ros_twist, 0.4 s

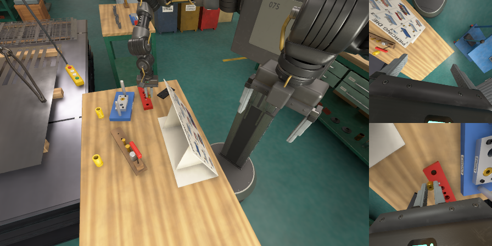R 348 -494 934, 0 0 -100, 72 -70 0, 16. L 510 132 1342, 0 0 -100, 0 100 0, 110. Base. Camera 845 163 1635, -52 -40 -76, -67 74 6

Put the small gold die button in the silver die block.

right_twist: {linear: {x: 0.116, y: -0.062, z: 0.007}, angular: {x: 0.00, y: 0.00, z: 0.00}}
right_gripper: {position: 0.000}
left_twist: {linear: {x: 0.000, y: 0.000, z: 0.000}, angular: {x: 0.00, y: 0.00, z: 0.00}}
left_gripper: {position: 0.110}
cmd_vel: {linear: {x: 0.000, y: 0.000}, angular: {z: 0.000}}
